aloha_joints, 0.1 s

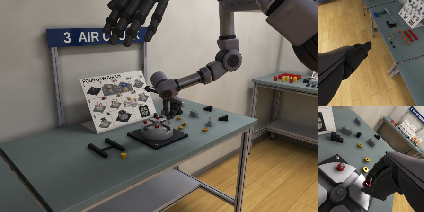R joints -14 -2 86 -25 -102 141, 210 -346 958, -1 0 -100, -77 -64 1, 9, tips 15 33 124, 22 60 126, 5 52 125, -12 43 56, -28 40 51. L joints 21 46 134 57 -113 81, 447 331 1402, -6 -50 -87, -78 -52 35, 29, tips 55 -104 74, 30 -143 97, 5 -154 102, -20 -144 98, -44 -120 88. Torso joints 768. Base. Camera 556 882 1410, -22 -93 -30, -97 23 1
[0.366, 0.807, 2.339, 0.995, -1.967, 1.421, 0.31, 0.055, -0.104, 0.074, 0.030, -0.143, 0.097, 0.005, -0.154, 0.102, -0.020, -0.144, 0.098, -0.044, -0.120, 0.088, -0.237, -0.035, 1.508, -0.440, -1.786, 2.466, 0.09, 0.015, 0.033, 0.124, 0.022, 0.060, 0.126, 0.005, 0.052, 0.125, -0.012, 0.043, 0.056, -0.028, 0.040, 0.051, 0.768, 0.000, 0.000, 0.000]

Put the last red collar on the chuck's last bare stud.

[0.367, 0.808, 2.338, 0.996, -1.966, 1.421, 0.30, 0.055, -0.104, 0.074, 0.031, -0.143, 0.097, 0.005, -0.153, 0.102, -0.020, -0.144, 0.098, -0.044, -0.122, 0.085, -0.233, -0.036, 1.505, -0.441, -1.785, 2.466, 0.00, 0.016, 0.041, 0.122, 0.021, 0.050, 0.122, 0.005, 0.051, 0.124, -0.012, 0.043, 0.056, -0.027, 0.040, 0.051, 0.768, 0.000, 0.000, 0.000]
